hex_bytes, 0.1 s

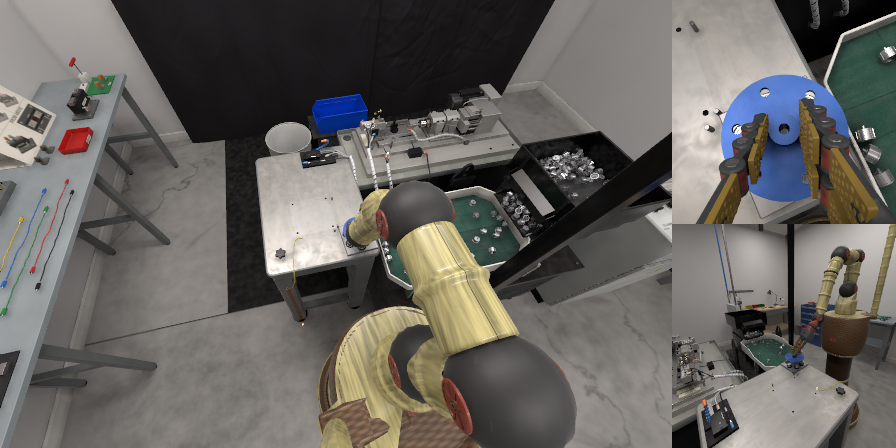R 96 933 567, 9 81 58, 99 0 -14, 29. Base. Camera 1037, 0 85 53, 100 0 0

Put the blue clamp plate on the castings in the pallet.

800800800800800800FFF800800800
